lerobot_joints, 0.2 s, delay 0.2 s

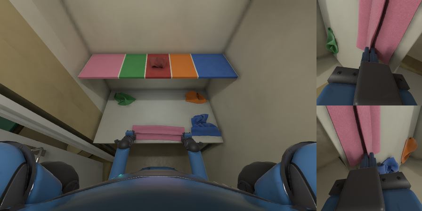R joints 0 -25 107 0 -40 -90, 415 -215 849, 66 0 -75, 75 0 66, 5. L joints -1 -23 105 0 -41 -89, 432 213 847, 66 0 -75, -75 0 -66, 5. Torso joints 781. Base. Head 0 54. Camera 102 0 1697, 58 0 -81, 0 -100 0
{"right_j1.pos": -0.2, "right_j2.pos": -25.2, "right_j3.pos": 106.6, "right_j4.pos": -0.1, "right_j5.pos": -40.1, "right_j6.pos": -89.6, "right_grip.pos": 5, "left_j1.pos": -0.6, "left_j2.pos": -22.6, "left_j3.pos": 104.6, "left_j4.pos": -0.3, "left_j5.pos": -40.6, "left_j6.pos": -89.2, "left_grip.pos": 5, "t1.pos": 780.8, "forward.pos": 0.0, "left.pos": 0.0, "turn_left.pos": 0.0, "pan.pos": 0.1, "tilt.pos": 54.3}

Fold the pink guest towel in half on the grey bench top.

{"right_j1.pos": -0.6, "right_j2.pos": -25.4, "right_j3.pos": 106.2, "right_j4.pos": -1.2, "right_j5.pos": -39.2, "right_j6.pos": -88.8, "right_grip.pos": 21, "left_j1.pos": -0.6, "left_j2.pos": -22.6, "left_j3.pos": 104.1, "left_j4.pos": -0.3, "left_j5.pos": -39.7, "left_j6.pos": -89.2, "left_grip.pos": 21, "t1.pos": 780.8, "forward.pos": 0.1, "left.pos": 0.0, "turn_left.pos": 0.0, "pan.pos": 0.1, "tilt.pos": 54.3}
